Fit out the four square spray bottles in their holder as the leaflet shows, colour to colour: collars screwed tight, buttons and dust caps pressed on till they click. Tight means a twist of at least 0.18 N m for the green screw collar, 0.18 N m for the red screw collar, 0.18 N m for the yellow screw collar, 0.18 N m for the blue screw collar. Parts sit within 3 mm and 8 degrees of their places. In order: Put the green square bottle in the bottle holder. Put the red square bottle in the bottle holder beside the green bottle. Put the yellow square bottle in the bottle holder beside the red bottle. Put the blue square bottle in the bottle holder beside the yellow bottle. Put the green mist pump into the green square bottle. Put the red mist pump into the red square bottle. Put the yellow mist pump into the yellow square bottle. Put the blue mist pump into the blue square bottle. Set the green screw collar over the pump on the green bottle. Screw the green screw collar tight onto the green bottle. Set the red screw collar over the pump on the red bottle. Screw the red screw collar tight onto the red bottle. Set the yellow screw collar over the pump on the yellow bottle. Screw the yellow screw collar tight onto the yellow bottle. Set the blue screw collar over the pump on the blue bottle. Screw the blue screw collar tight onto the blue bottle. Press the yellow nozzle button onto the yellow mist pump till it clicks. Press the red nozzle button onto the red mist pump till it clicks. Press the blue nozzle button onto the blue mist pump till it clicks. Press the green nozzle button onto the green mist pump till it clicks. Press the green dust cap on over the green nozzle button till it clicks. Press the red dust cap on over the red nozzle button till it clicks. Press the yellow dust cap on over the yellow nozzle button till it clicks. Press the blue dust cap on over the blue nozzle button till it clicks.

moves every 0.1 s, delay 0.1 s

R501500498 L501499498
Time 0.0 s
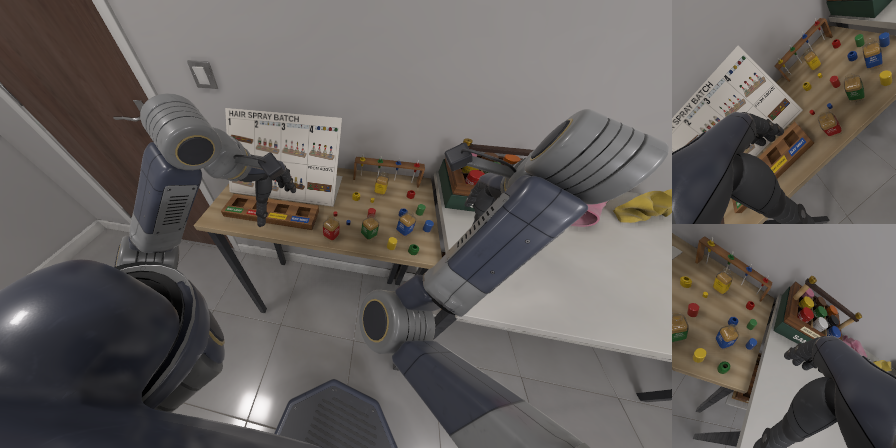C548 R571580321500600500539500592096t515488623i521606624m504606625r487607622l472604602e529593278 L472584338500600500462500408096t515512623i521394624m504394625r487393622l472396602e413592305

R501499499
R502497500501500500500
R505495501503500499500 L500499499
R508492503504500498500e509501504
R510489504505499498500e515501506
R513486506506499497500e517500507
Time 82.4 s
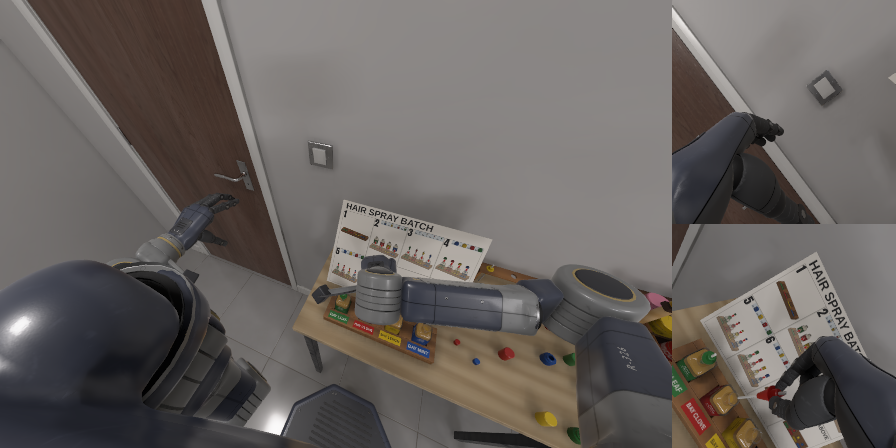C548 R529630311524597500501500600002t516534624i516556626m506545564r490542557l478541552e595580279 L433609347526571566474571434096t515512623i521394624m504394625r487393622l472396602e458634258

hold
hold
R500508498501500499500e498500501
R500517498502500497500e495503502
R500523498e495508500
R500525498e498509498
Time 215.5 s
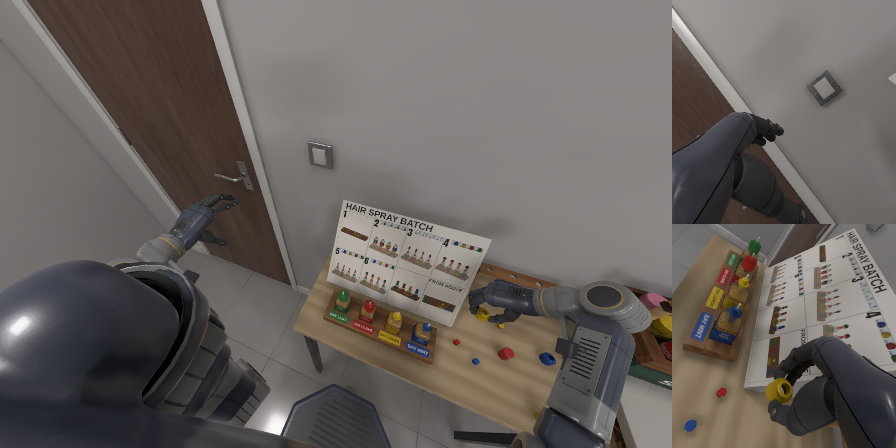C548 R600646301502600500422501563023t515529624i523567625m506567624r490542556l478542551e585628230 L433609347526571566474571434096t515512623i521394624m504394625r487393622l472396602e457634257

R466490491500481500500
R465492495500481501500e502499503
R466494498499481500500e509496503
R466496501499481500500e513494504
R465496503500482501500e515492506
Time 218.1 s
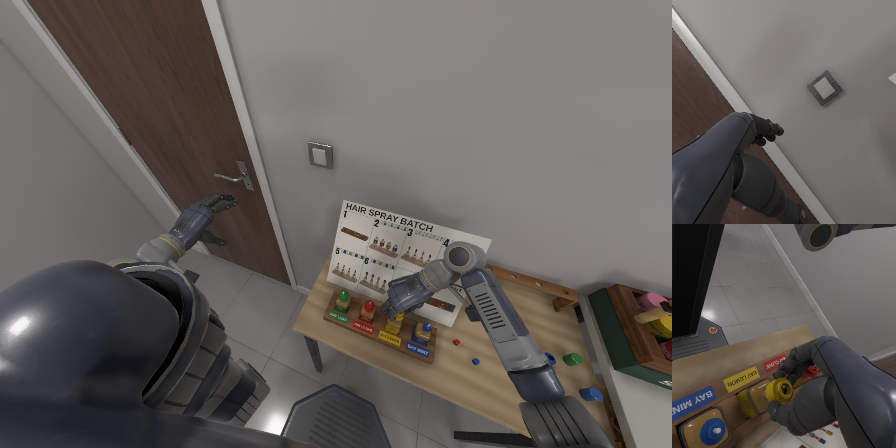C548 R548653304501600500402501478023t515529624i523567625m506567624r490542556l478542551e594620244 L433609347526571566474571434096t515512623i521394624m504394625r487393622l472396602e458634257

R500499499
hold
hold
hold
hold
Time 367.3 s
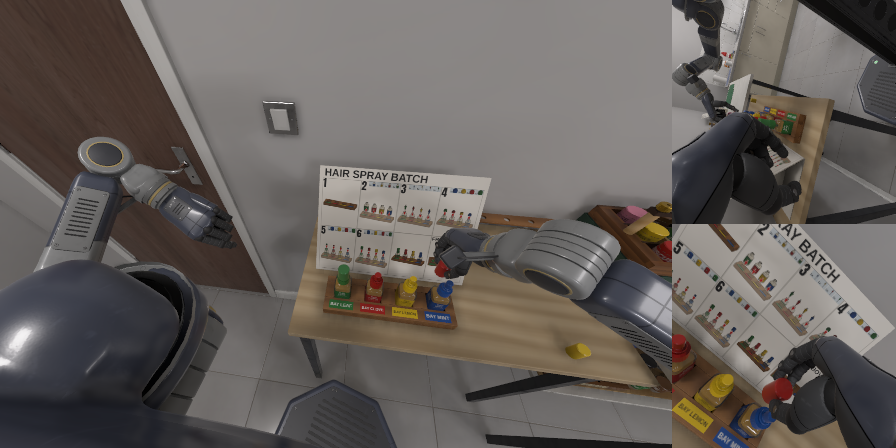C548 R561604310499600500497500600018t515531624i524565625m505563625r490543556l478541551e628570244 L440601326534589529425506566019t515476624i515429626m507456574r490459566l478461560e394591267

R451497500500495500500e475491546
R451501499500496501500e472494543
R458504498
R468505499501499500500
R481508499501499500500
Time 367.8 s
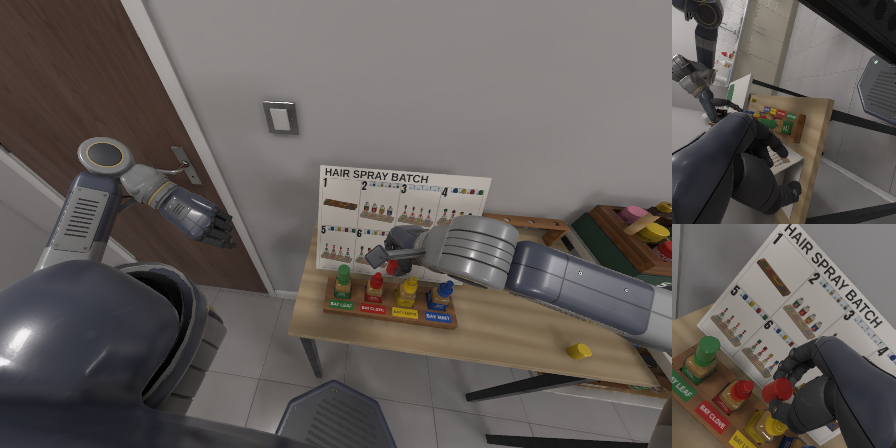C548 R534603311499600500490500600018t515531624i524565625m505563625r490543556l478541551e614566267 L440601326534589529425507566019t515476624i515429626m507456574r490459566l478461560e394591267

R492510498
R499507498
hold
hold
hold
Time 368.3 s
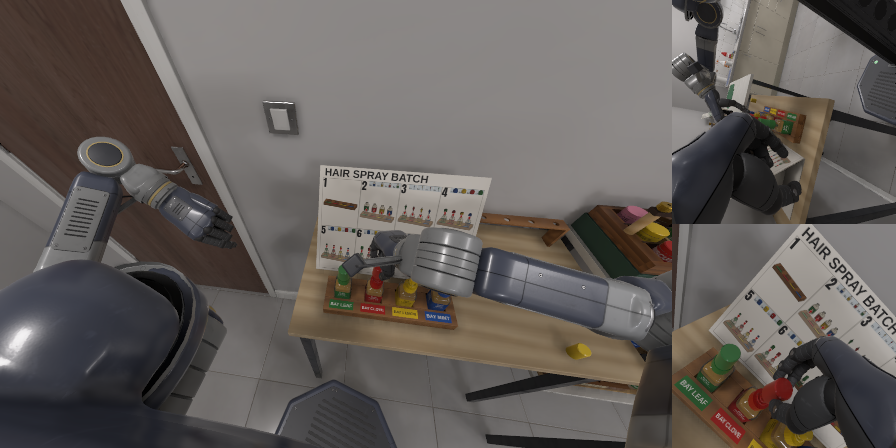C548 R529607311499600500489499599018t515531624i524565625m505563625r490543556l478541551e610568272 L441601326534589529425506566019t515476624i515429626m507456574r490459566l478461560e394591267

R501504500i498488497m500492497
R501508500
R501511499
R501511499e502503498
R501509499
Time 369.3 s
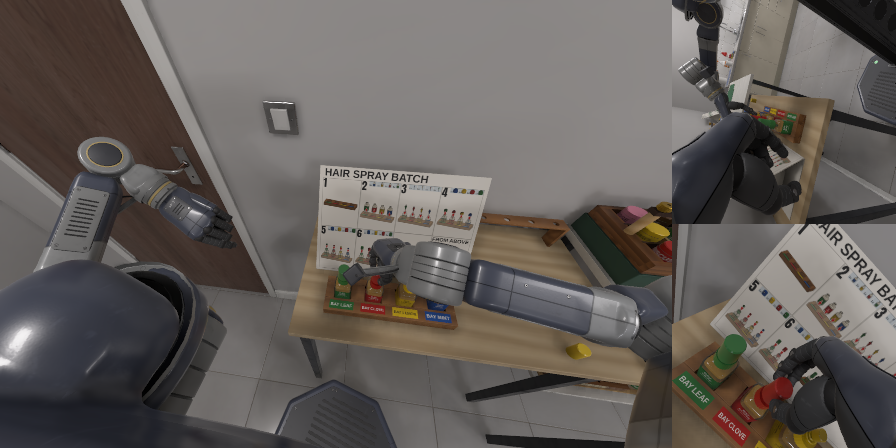C548 R529614311499600501489499599018t515532624i524566625m505563625r490543556l478541551e611572270 L441601326534589529425506566019t515476624i515429626m507456574r490459566l478461560e394591267

R500506498
hold
hold
R501502499t501510497i499494498m500496499
R501500499t500501500i500500501m500500501
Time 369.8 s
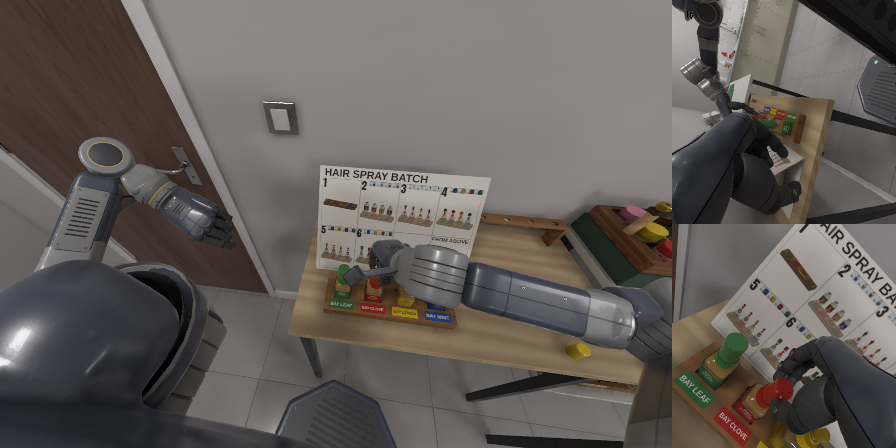C548 R529615312499600501489499599018t514531624i524565625m505563624r490543556l478541551e610572270 L441601326534589529425506566019t515476624i515429626m507456574r490459566l478461560e394591268

R501500499t500499500i500502500m500502500
R500498498t500498500i500503500m500503500
R500491498t500497500i500504500m500504500
R500484499t500492500i500507500m500508500r500499502l500499501
R505482498t501491500i500507500m500509500r500497503l501497503
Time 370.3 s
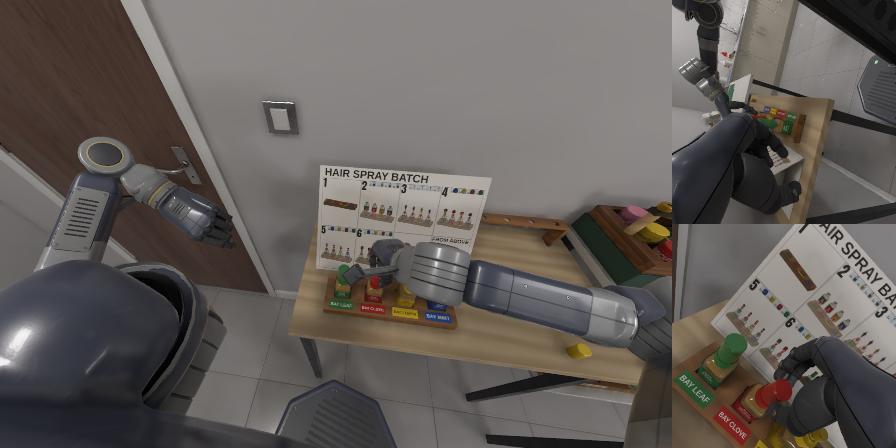C548 R529613311499600501490499599025t514527624i524568625m505566625r490543556l478541551e610571270 L441601326534589529425507566019t515476624i515429626m507456574r490459566l478461560e394591267

R512484497m501507500r500498506l501498505e508488493
R524486493500501500500r500499504
R535488489500502500500
R544491486500504500500i499501500r500500502l500500502
R549494484499505500500e528502452
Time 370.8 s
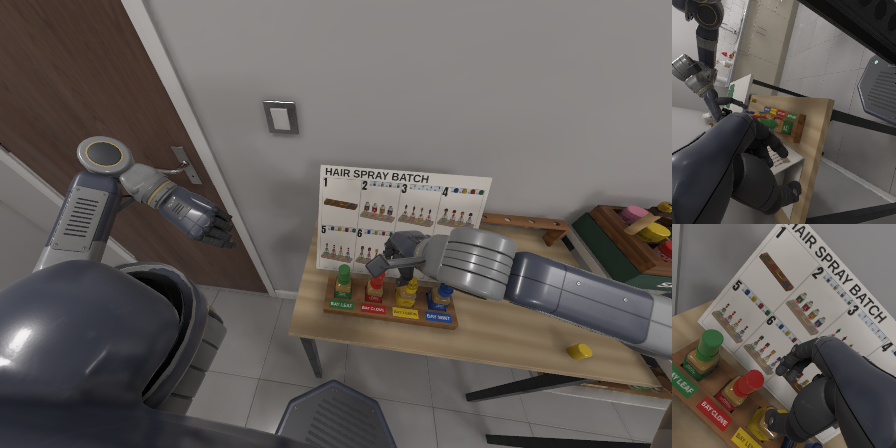C548 R539605309499600501491499600042t515518624i524575625m506575625r490540562l479539556e618567262 L441601326534589529425507566019t515476624i515429626m507456574r490459566l478461560e394591267

R550495483499506500500r500500502l500500502e525502447
R549497483500506500500r500500502e521504443
R548501484500506500500r500500502l501500502
R549504485499506499500r500500502
R549506485500506499500e504511441
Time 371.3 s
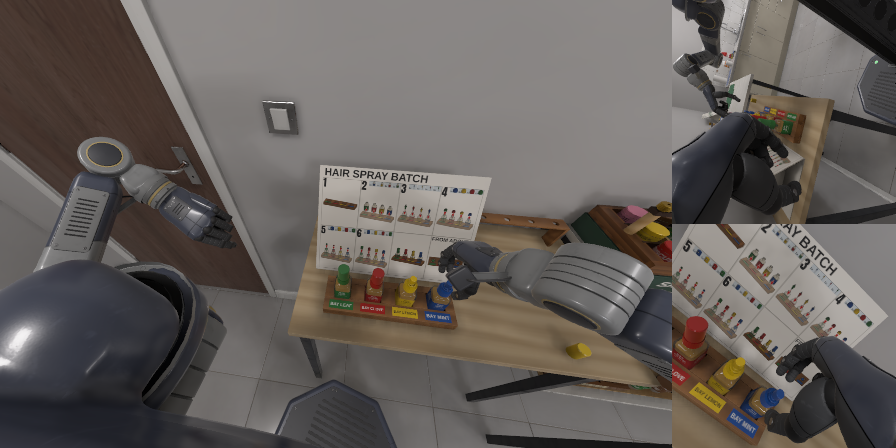C548 R566603301499600500502500600042t515518624i523576625m506575625r490540565l479539559e631571233 L440601326534589529425507566019t515476624i515429626m507456574r490459566l478461560e394591267

R549507485500506500500e498511443
R548509485500506500500e494510446
R548510485500507499500
R548510485499506499500
R548510486499506500500
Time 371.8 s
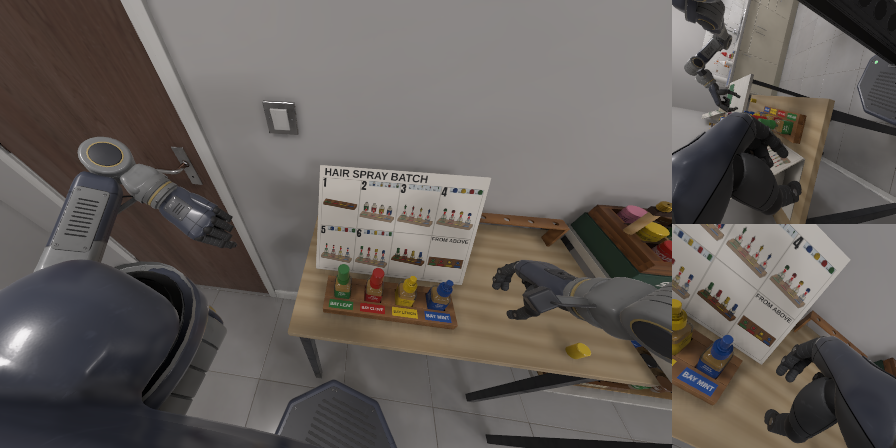C548 R593608294500600500514500599042t515518624i523576625m506575625r490540566l479539560e629577202 L440601326534589529425507566019t515476624i515429626m507456574r490459566l478461560e393591267

R548512485500506500500e485509467
R547515485500506499500e486507471
R546516486500507499500e487508478
R544517488500507500500e489508484
R544519487500506500500e490507487
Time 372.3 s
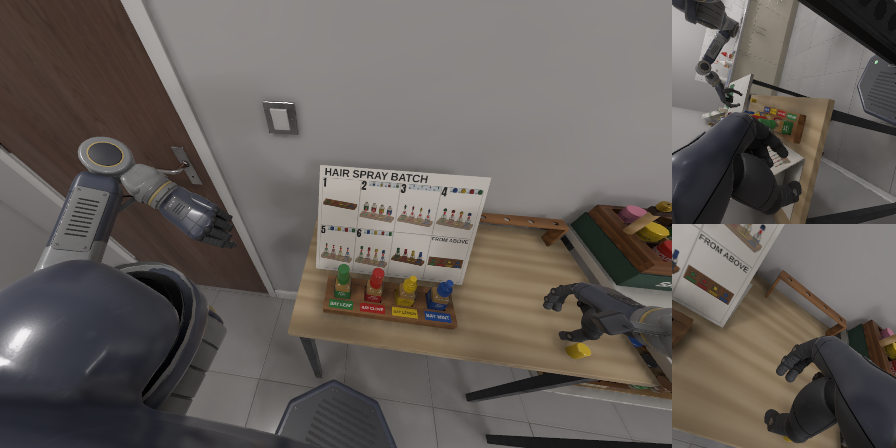C548 R619615286500600499525501597042t515518624i523576625m506575625r490540566l479539560e622582185 L440601326534589529425506566019t515476624i515429626m507456574r490459566l478461560e393591268

R545521486500505499500
R539524487500504499500
R530525489500503499500
R518522493
R507517497500501500500
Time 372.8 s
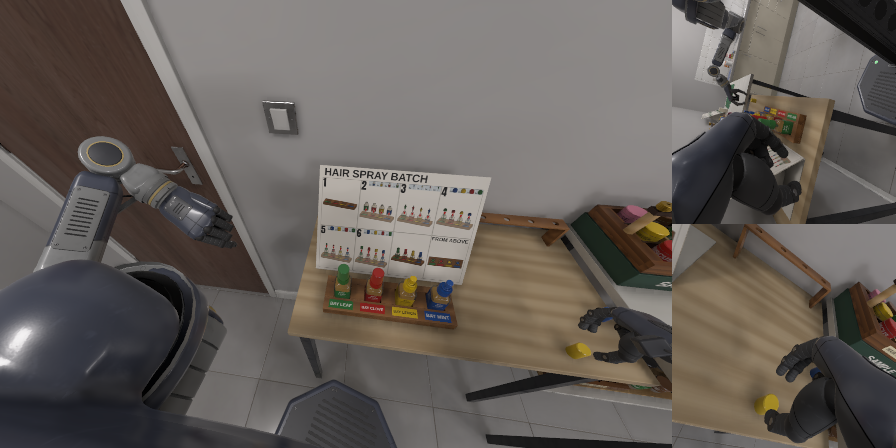C548 R641628280500600499534501594042t515518624i523576625m506575625r490540566l479539560e617587180 L440601326534589529425506566019t515476624i515429626m507456574r490459566l478461560e393591268

R501509498
hold
hold
hold
R500506499t500502500i500499500m500499500e499500499
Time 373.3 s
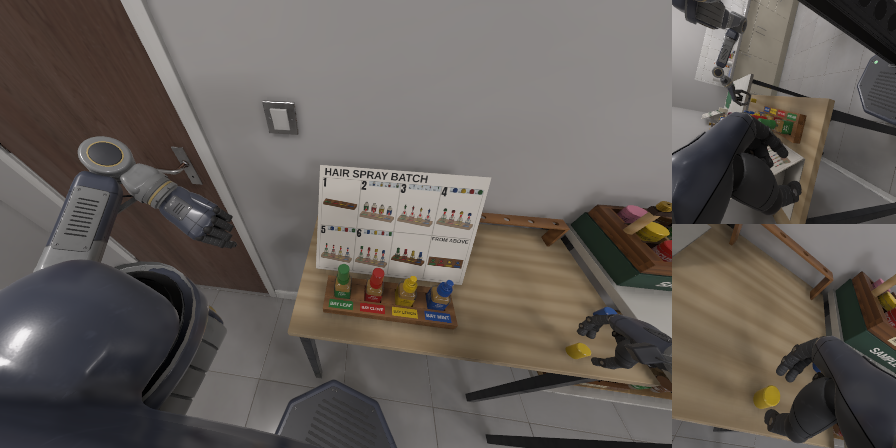C548 R643633279500600499534501594042t515518624i523576625m506575625r490540566l479539560e615590180 L440601326534589529425506566019t515476624i515429626m507456574r490459566l478461560e393591268

R500512499t501509499i500495499m500496499r500500498l500500499e497504498
R500514499501500499500t500503500i500498500m500499500r500499500l500501500e496506499
R500512499t500510498i500494499m500495499r500500498l500501499e496507499
R500509499t500501500i500499500m500499500r500500501l500500501
R500505499t500496501i500501501m500500501
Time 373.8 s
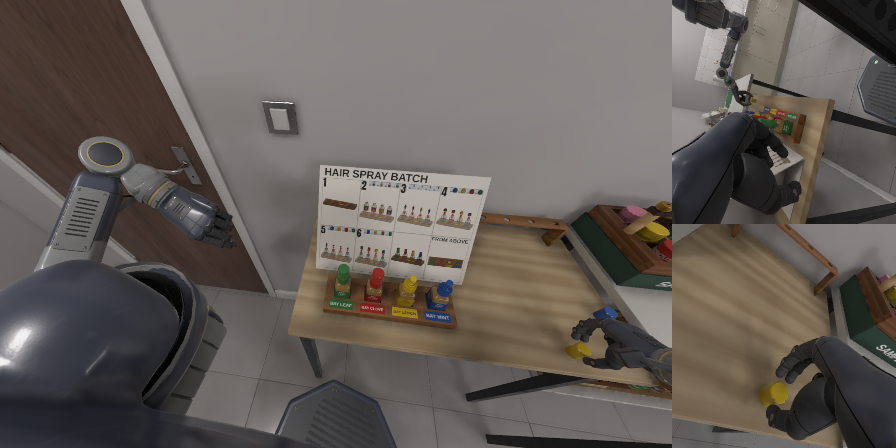C548 R643638279501600500534500594033t515525623i523572625m506573625r490540565l479540559e614592180 L440601326534589529425506566019t515476624i515429626m507456574r490459566l478461560e393591268

R500502499i500503501m500502501
hold
R499500499
hold
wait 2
Rt500509500i500491500m500491500
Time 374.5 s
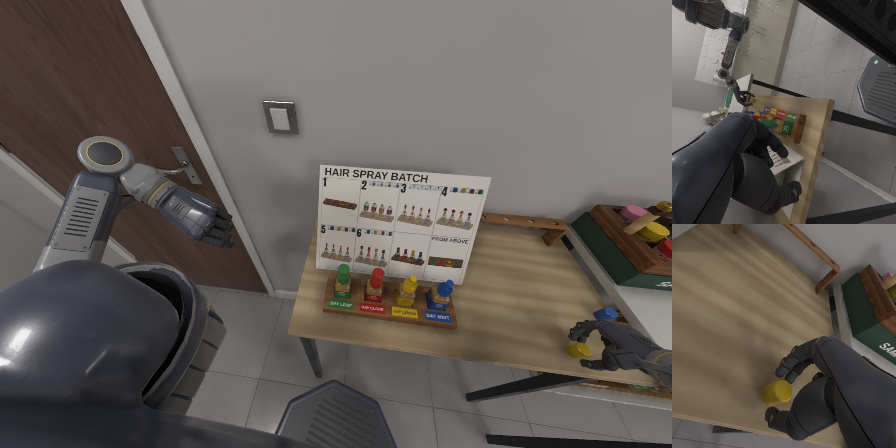C548 R643640279501600500534500594037t515521624i523573626m506573625r490540566l479539560e613593180 L440600326534589529425506566019t515476624i515429626m507456574r490459566l478461560e393591268

R500500499t500512500i500487500m500488500
R500501499t500503500i500498500m500499500
R499501499t501509497i500496498m500497498r500500499l500500498
R499501499t501518494i499492497m499493496r500500497
Rt502523493i499488497m499489496l501500497
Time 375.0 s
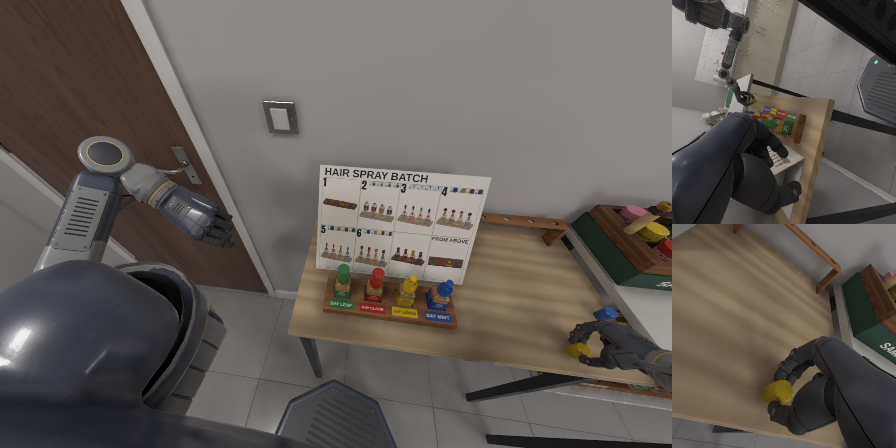C548 R643640279501600500534500594021t515530624i524566625m506566625r490540565l479539559e613593180 L440600326534589529425506566019t515476624i515429626m507456574r490459566l478461560e393591268

Rt502520494i498488497r500500497
Rr500500497l501501497
R500499499r500500497
R499492500t501520493r500500497l500500498
R496483501r500500497l500500498
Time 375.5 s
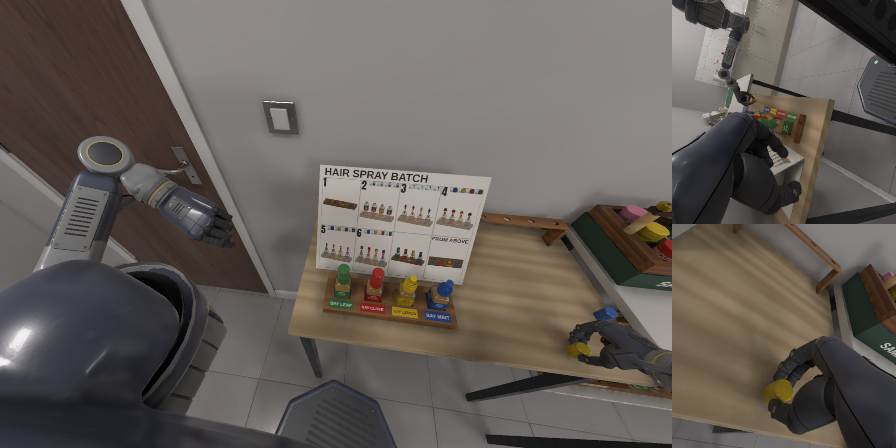C548 R643640279501600500534500594019t516531624i524565625m505564624r490540560l479540555e613593180 L440600326534589529425506566019t515476624i515429626m507456574r490459566l478461560e393591268

R486475504500499500500
R477469508500498500500r500501498l500501498
R469468510500496500500e511485506
R464469511500495500500e512484508
R460472513500495501500r499501499l500501499e513487513
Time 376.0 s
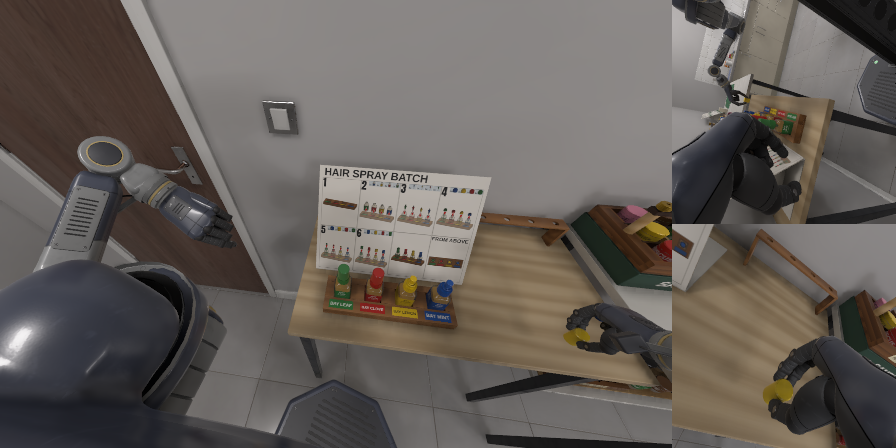C548 R632625283501600500530500595019t516531624i524565625m505564624r490541557l479541552e617588181 L440601326534589529425506566019t515476624i515429626m507456574r490459566l478461560e393591268

R459476515500495501500e515488518
R457477514500494500500
R455478511500494500500r500502499
R453481512500495501500
R452483514500495501500e516487536
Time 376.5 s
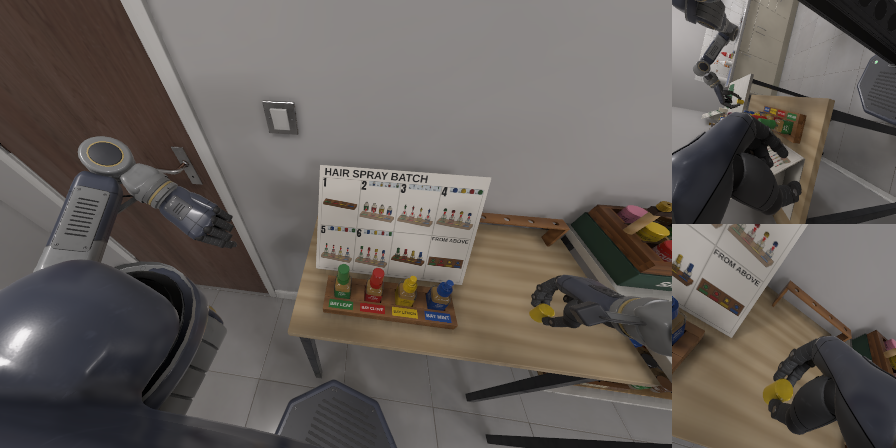C548 R608612291501600500520500598019t516531624i524565625m505564624r490542556l478542551e625582191 L440601326534589529425506566019t515476624i515429626m507456574r490459566l478461560e393591268

R453485514500494500500
R455487513500494500500
R455489512500495501500
R454489513500495501500e504487553
R452491514500495500500t500519493i498488496e501485558
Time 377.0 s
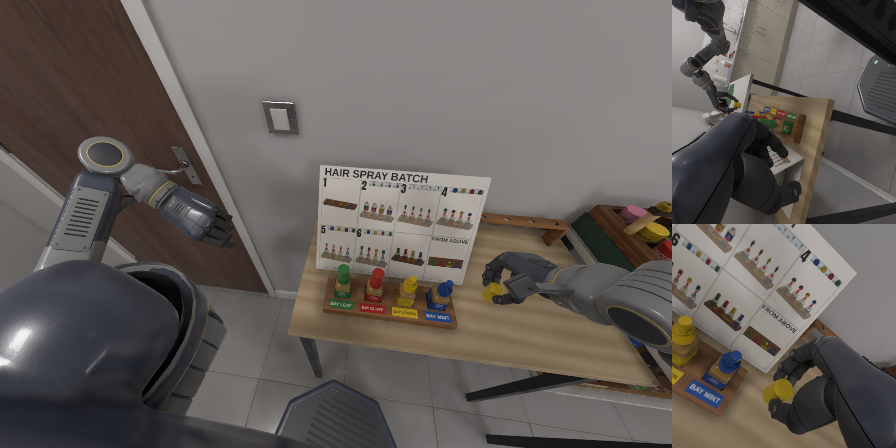C548 R582605298500600500510500599019t516531624i524565625m505564624r490543556l478542551e631576214 L440601326534589529425506566019t515476624i515429626m507456574r490459566l478461560e393591267

R451493515500495501500e495486559
R451494515500495501500e489488559
R452496515500495500500e484489558
R459500512e480493550
R468504508501498501500e482497535
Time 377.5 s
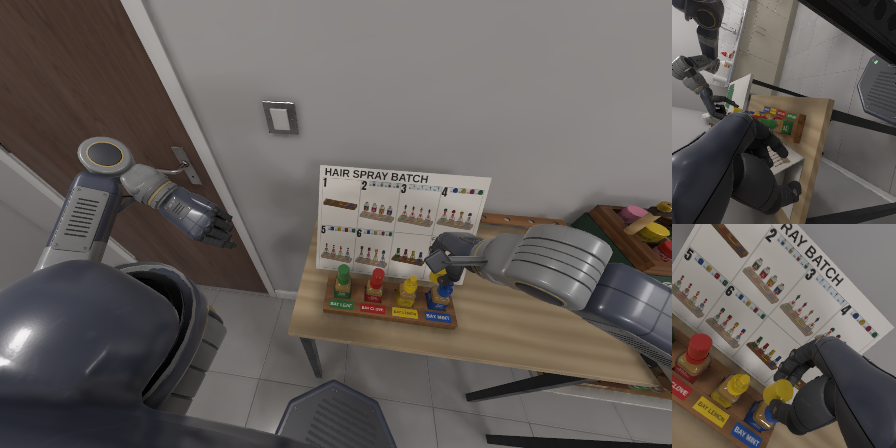C548 R555602307500600499501501600019t515531624i523564625m505564624r490543556l478542551e627568246 L440601326534589529425506566019t515476624i515429626m507456574r490459566l478461560e394591267

R482508503e489502517
R493509499
R499505497
hold
R500500499
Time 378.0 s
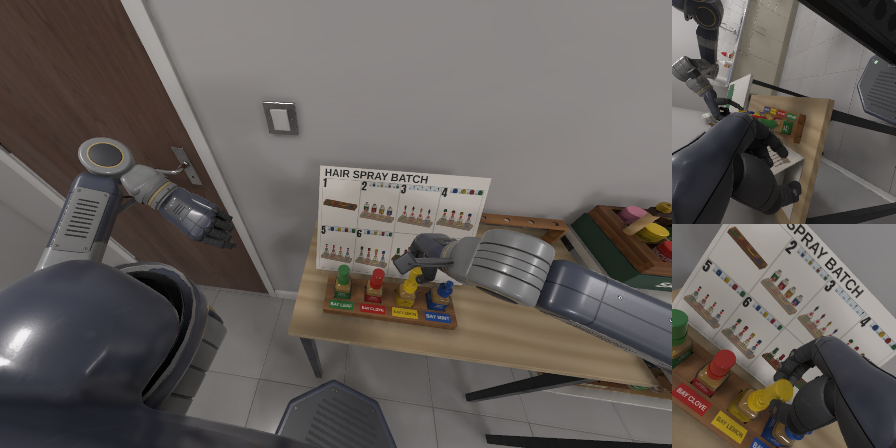C548 R548606308499600500500500600019t515531624i523564625m505564624r490543556l478542551e622569256 L440601326534589529425506566019t515476624i515429626m507456574r490459566l478461560e394591267

hold
R500501499
R500505499
R500510499500500499500
R500513499
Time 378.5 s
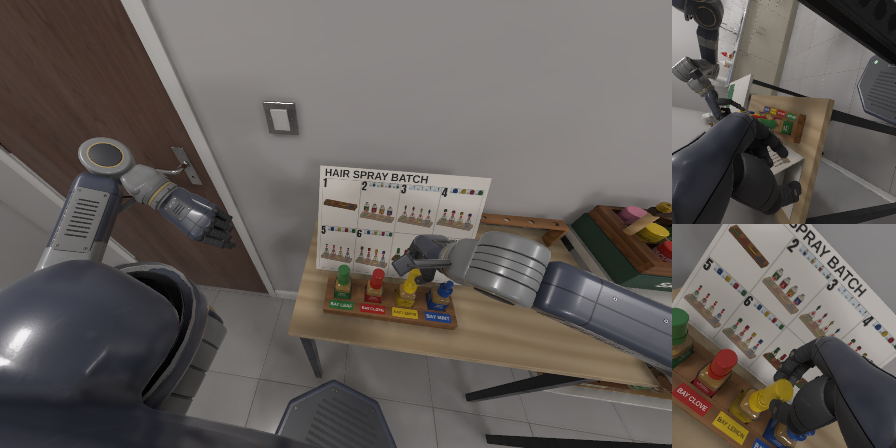C548 R548608309500600500500500600019t515531624i523564625m505564624r490543556l478542551e622569256 L440601326534589529425507566019t515476624i515429626m507456574r490459566l478461560e394591267

R500513499
R501510499
R501508499
R501507499
R501507499
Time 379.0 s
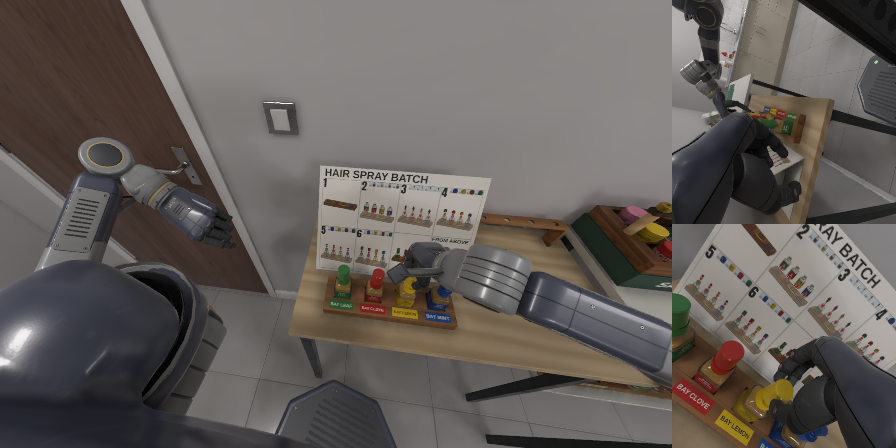C548 R548614309500600500500500600019t515531624i523564625m505564624r490543556l478542551e622573255 L440601326534589529425507566019t515476624i515429626m507456574r490459566l478461560e394591267

R501507499
R501508499
hold
R500506499
hold
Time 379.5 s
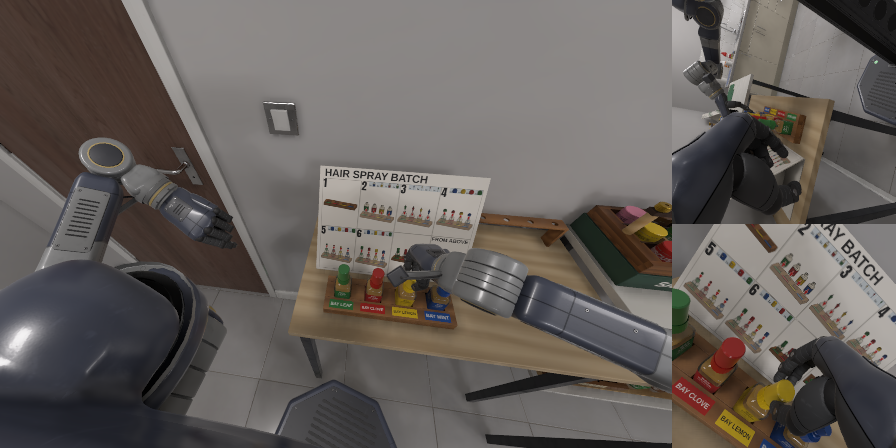C548 R548615309500600501500499600018t514530623i523563625m505564624r490543556l478542551e622575255 L441601327534589529425506566019t515476624i515429626m507456574r490459566l478461560e394591268

Ri499491497m501493498
Rt502516496i499493498m501495499
R501504499t500505499i500498500m500498500
R501502499t500499500i500501500m499501500
R501501499t500498500i500502500m499502500
R501499499t500497500i500503500m500503500
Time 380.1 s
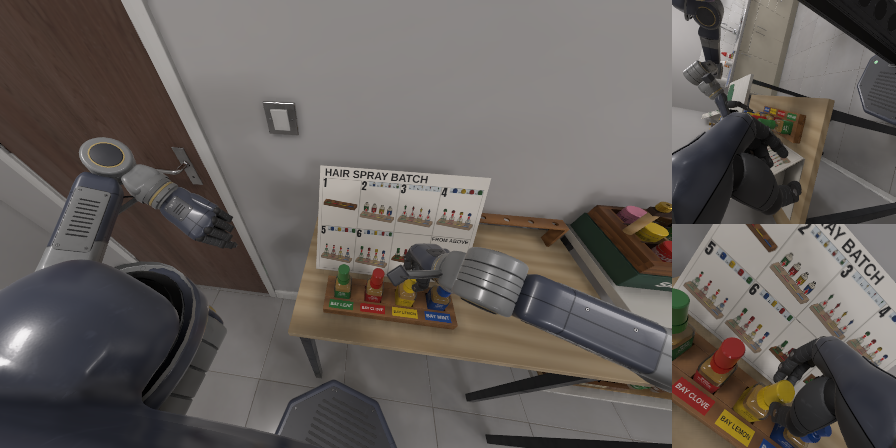C548 R548615309500600500500500600022t513528624i523564625m505564624r490543556l478542551e622574255 L441601326534589529425507566019t515476624i515429626m507456574r490459566l478461560e394591267

R500491498t500497500i500504500m500504500e501492502
R501482498t501491500i500509500m500508500r500498504l500499501e501487503
R506482498m501508501r500499503l501498505
R514486497i500506500m501506501r500498506l500499504
R528490497500500499500i500503501r500500504l500499502
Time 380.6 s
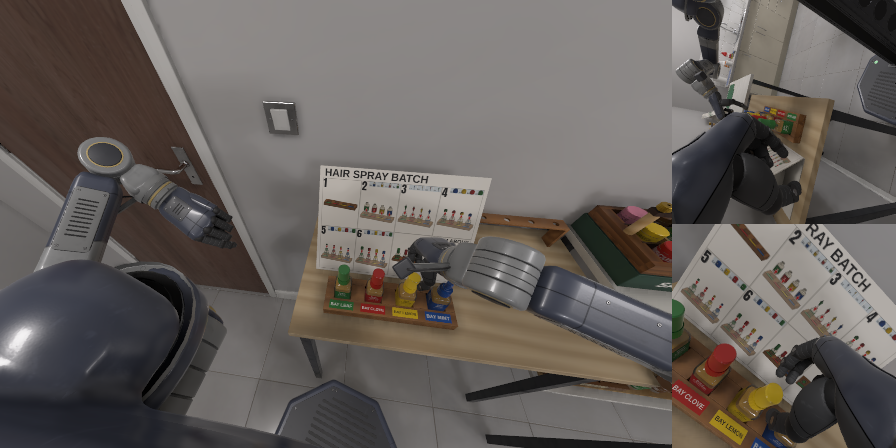C548 R550609309500600500500500600040t514519624i523574625m506574625r490542559l479540554e623571254 L440601326534589529425507566019t515476624i515429626m507456574r490459566l478461560e394591267

R541493497500500498500r500500504l500500502
R549496495500500496500r500500502e517497455
R553499493500500495500t501500501r500500502e514496452
R553500493500500494500r500500502l500500502e510498454
R551501494500500494500e506498458
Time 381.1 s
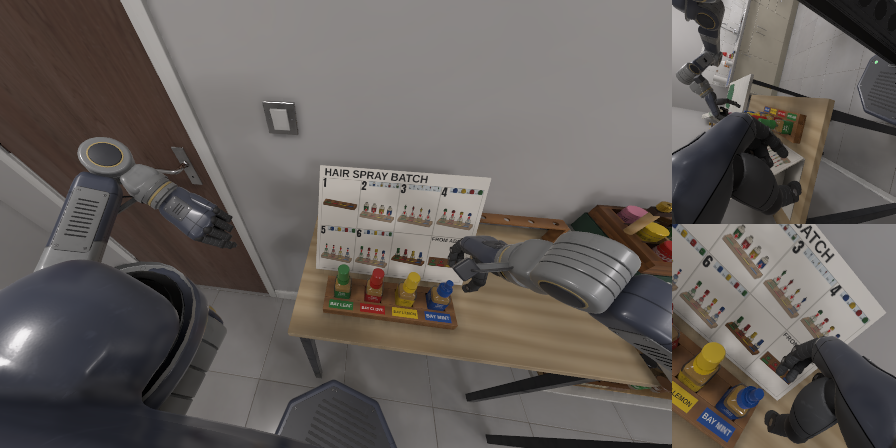C548 R575606307507600500500500600043t515517624i523576626m506575625r490541564l478540557e631569234 L440601326534589529425507566019t515476624i515429626m507456574r490459566l478461560e393591267

R549503495500500493500r500499501
R549505495500500493500r500499501l501500501
R549506495500499494500
R550506495500499494500
R551506495500500493500l500499501e497500476
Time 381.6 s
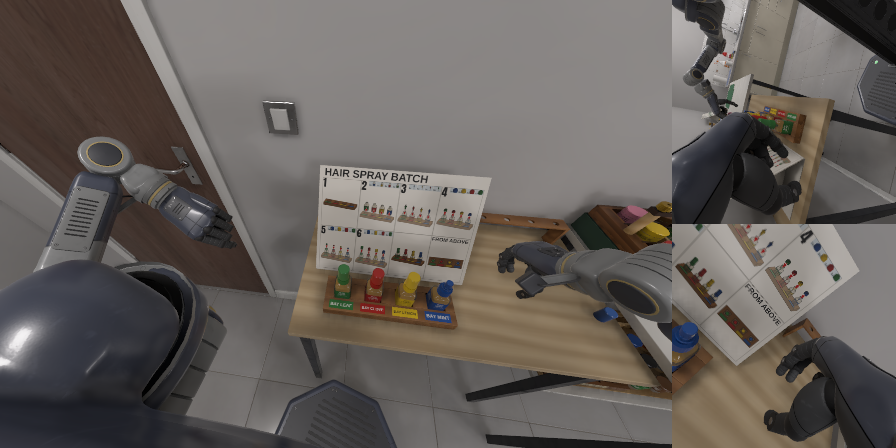C548 R603609305519598500499501600043t515518625i523576626m506575625r490540566l479540559e632570213 L440601326534589529425507566019t515476624i515429626m507456574r490459566l478461560e394591267

R551506495500500493500e497498479
R551507495500500494500e497499480
R551509495500500494500
R552510496500500493500
R552512496501500493500
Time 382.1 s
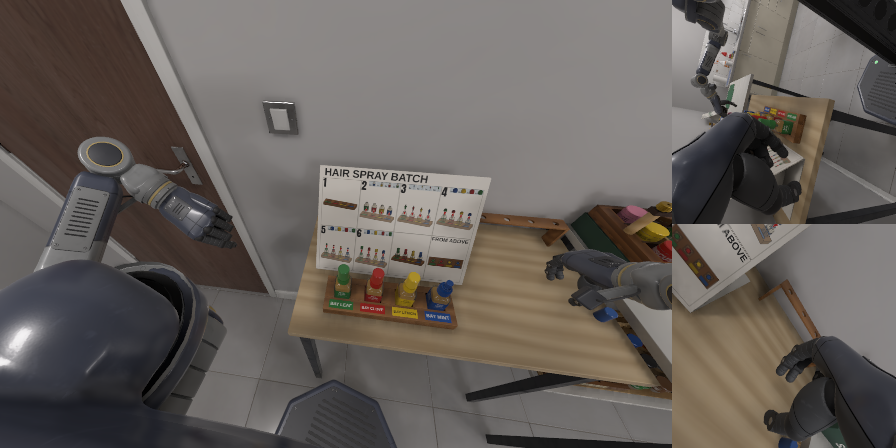C548 R631613303530595499499501600043t515518625i523576626m506575625r490540566l478539560e631570202 L440601326534589529425506566019t515476624i515429626m507456574r490459566l478461560e393591267

R552514496501500493500e497506493
R551516495500500493500e498505496
R548517495500500494500e499505499
R545519495500500494500
R539521495500500495500
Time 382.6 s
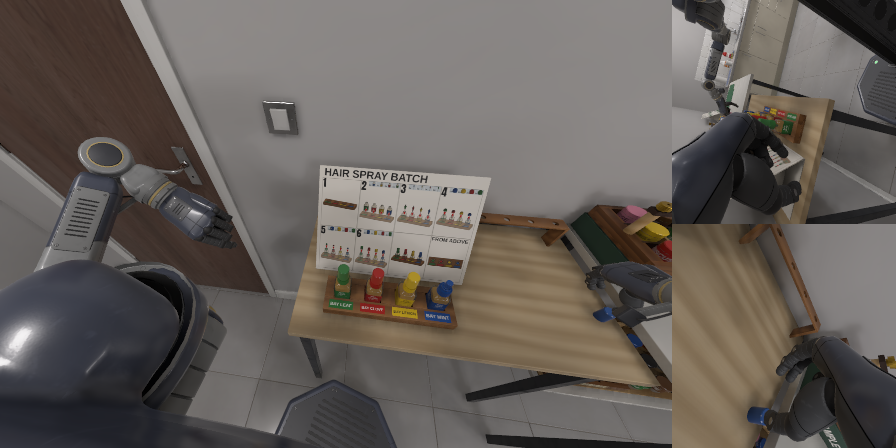C548 R660622301541591499499501600043t515518625i523576626m506575625r490540566l478539560e629574199 L440601326534589529425506566019t515476624i515429626m507456574r490459566l478461560e393591267

R532522495501499496500
R522520496
R512515497500500499500
R505508498
hold
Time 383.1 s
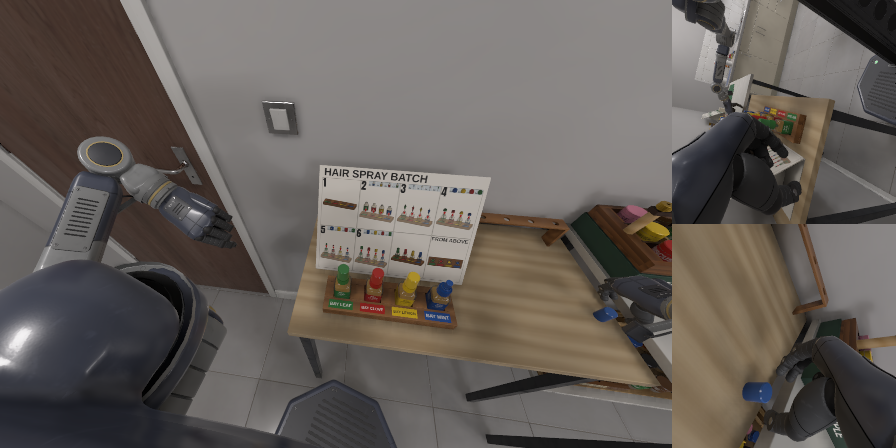C548 R673632300545589500498501600043t515518625i523576626m506575625r490540566l478539560e628580201 L440601326534589529425506566019t515476624i515429626m507456574r490459566l478461560e393591267

R499500499
hold
hold
hold
R500506499t500503499i500498499
R501513500501500500500t500511498i500494499m500496499r500500498l500501498e499505502
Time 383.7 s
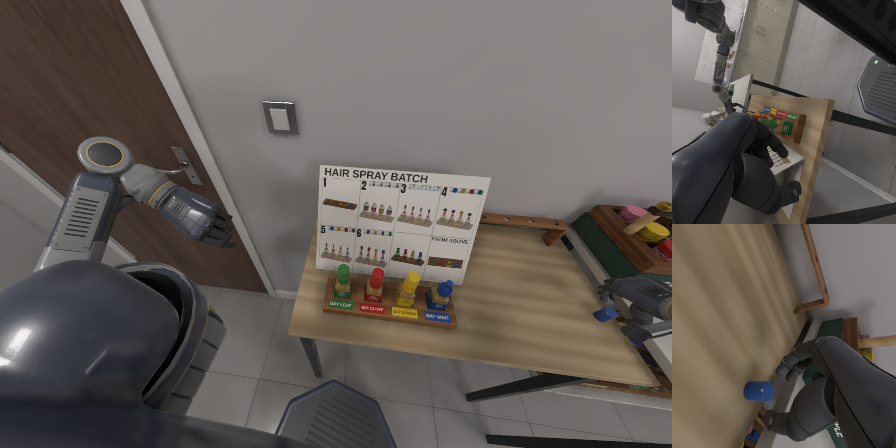C548 R674633300545589500498501600043t515518625i523576626m506575625r490540566l478539560e628580201 L440601326534589529425506566019t515476624i515429626m507456574r490459566l478461560e393591267

R501516500t500504500i500498500m500499500r500500499l501500500
R500514499t501509498i500495499m500495499r500500498l501500498
R499510499t500496501i500501501m500500501r500500501l500500501
R499506499
R500502499501500500500l500500501
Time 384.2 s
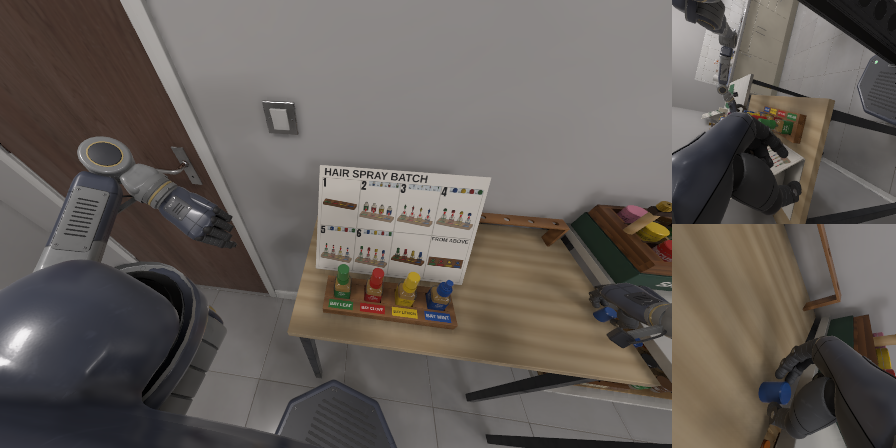C548 R674640300545589500498500600032t515525624i524572625m506572625r490540565l479539559e627584201 L440601326534589529425506566019t515476624i515429626m507456574r490459566l478461560e393591267

hold
Ri500500499
hold
Rt500505500i500494500m500496500
R500499499t500512500i500489500m500488500
Ri500489500m500488500
R501499499t500507499i500498499m500497499r500500499
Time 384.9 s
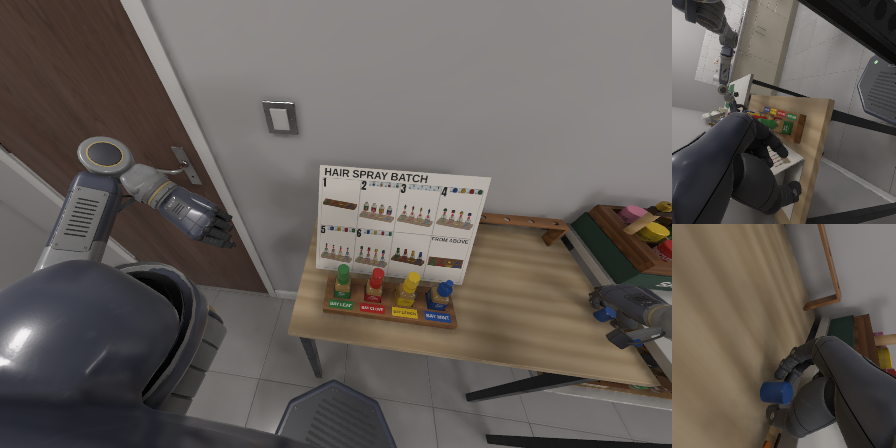C548 R674641300545589501498500600027t515526625i524567626m506568626r490540566l479539560e627584201 L440601326534589529425506566019t515476624i515429626m507456574r490459566l478461560e393591267

R500500500t501515495i499496498m500496497r500500497l500500498
R500500500t502523492i498492497m500492496l501500497
Ri498489497m499489496r500500497
Ri499488496m499488495r500500497l501501497
Rr500500497
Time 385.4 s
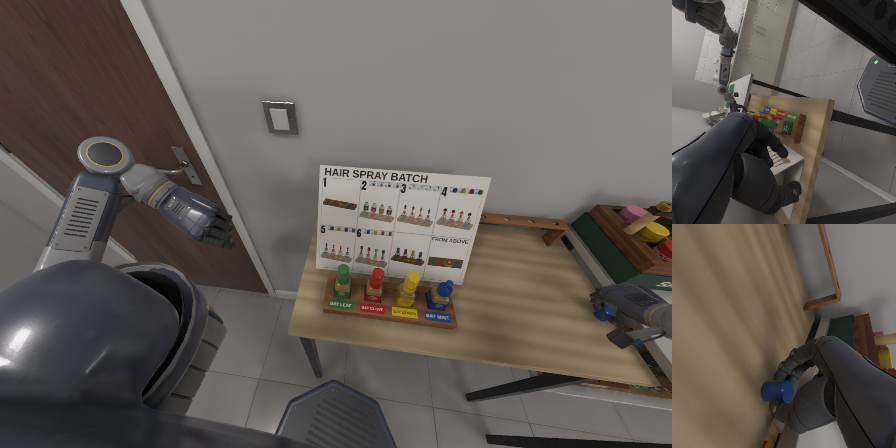C548 R674641300545589501498500600019t515531624i523565625m506565625r490540563l479539557e627584201 L440601326534589529425506566019t515476624i515429626m507456574r490459566l478461560e393591267

R499498499t502520493r500500497l500500498
R497490499i498489497r500500497l500500498
R494481499
R483474499m500490496r500501498l500501498
R470472500500501500500e502486492
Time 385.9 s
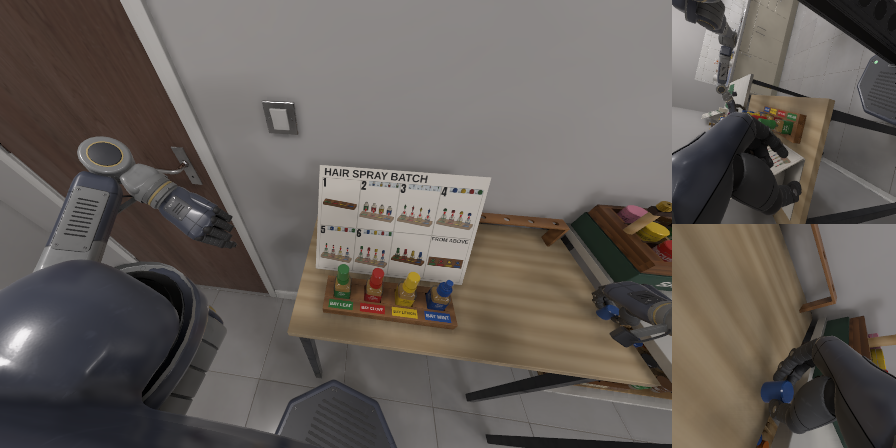C548 R673637300545589501498500600019t515531624i524564625m506565625r490540559l479540553e627583200 L440601326534589529425506566019t515476624i515429626m507456574r490459566l478461560e393591267

R460474502e502488494
R455478504500502500500r499501499l500501499e501494497
R454480504500502500500e501497500
R454481502500502501500e502496503
R451483502500502501500r500502499e503497508
